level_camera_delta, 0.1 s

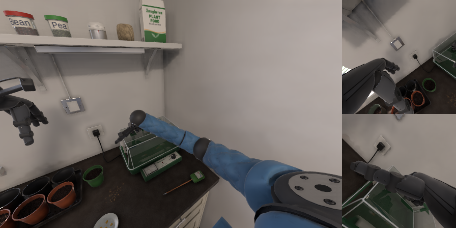R -197 423 528, 7 98 19, -58 -11 81, 41, tips 122 11 54, 28 93 125, 6 44 75, -13 41 67. L -428 214 292, 0 100 0, 57 0 -82, 96, tips 17 13 122, 29 -106 123, 6 -107 125, -18 -107 121. Camera 654, 0 47 88, 100 0 0

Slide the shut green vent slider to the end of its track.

R497500503500500500501t500500500i500500500m500500500r500500500 L500500500500500500500
